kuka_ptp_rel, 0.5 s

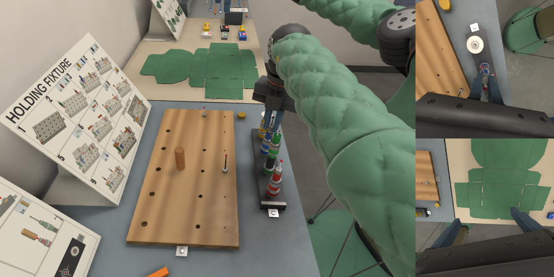R joints 53 90 -25 115 -78 115 -152, 528 -612 273, 0 0 -100, 0 -100 0, 110. L joints 99 19 -91 122 98 -87 -31, 522 -119 105, 0 0 -100, -72 69 0, 13. Torso joints 580. Base. Camera 798 336 516, -17 -72 -67, -98 22 1

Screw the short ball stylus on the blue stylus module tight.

L: PTP_REL {A1 -2.57, A2 -0.02, A3 2.37, A4 0.04, A5 -1.33, A6 -2.57, A7 -58.82}
L: GRIP(0.5)
